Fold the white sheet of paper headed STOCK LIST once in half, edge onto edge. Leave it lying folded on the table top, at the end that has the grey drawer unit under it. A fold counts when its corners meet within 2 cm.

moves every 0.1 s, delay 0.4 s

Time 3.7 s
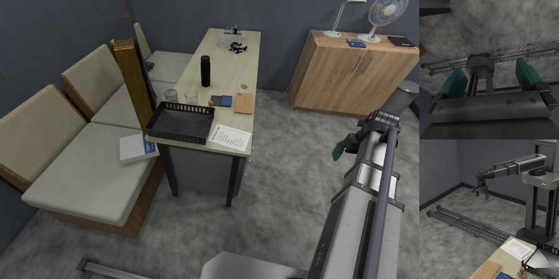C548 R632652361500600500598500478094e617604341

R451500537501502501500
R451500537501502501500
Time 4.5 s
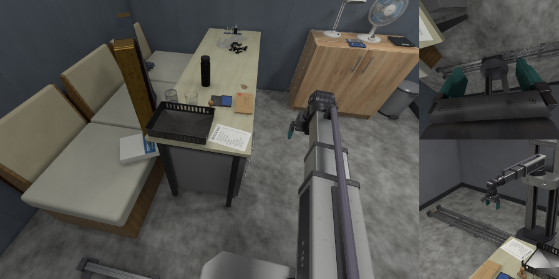C548 R596652388500600499596499473094e590604363

R451500537
R450500538500502500500
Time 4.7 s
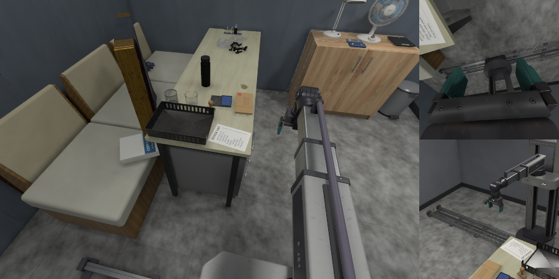C548 R587652395501600499596499471094e582604369

R450500537500502500500
R451500537500502501500
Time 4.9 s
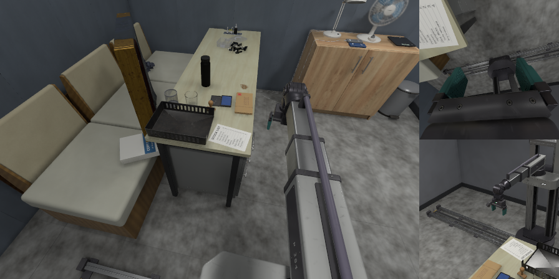C548 R577652402500600500595500470094e574604376

R451500537500502501500
R452500537500502501500
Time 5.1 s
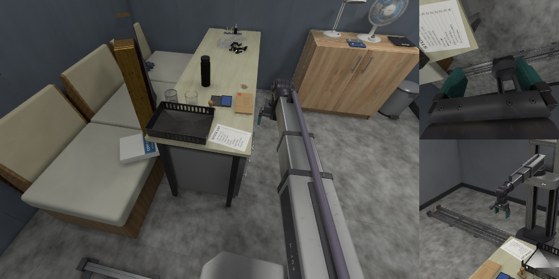C548 R568652409500600500595500468094e567604383

R451500537501502500500
R456500533501502500500
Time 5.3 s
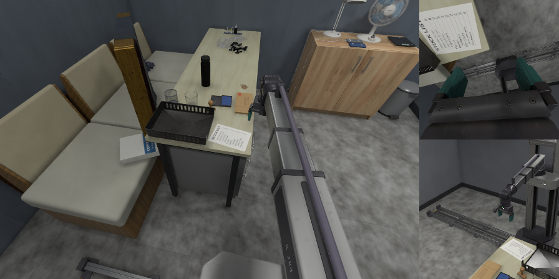C548 R558652416501600500594499466094e558604390

R464500526
R477500517500501501500
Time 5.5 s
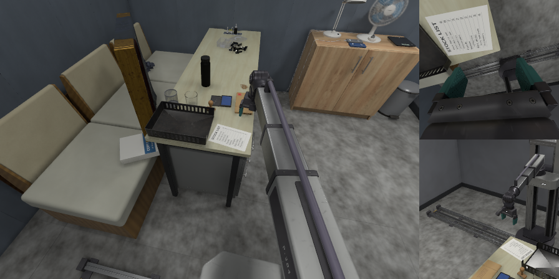C548 R548652424500600499594500465094e550604397

R490500508
hold
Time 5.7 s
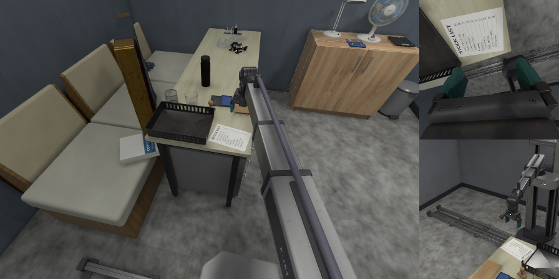C548 R539652431501600500593499464094e542604404

hold
R500500500
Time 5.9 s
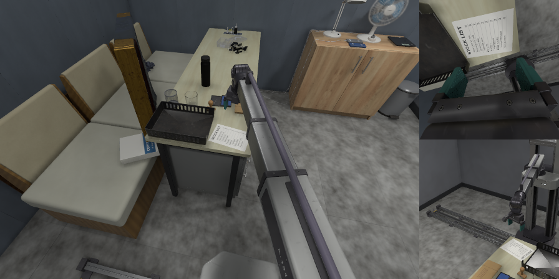C548 R532652436501600500593499463094e535604410

hold
R500503500e500503500
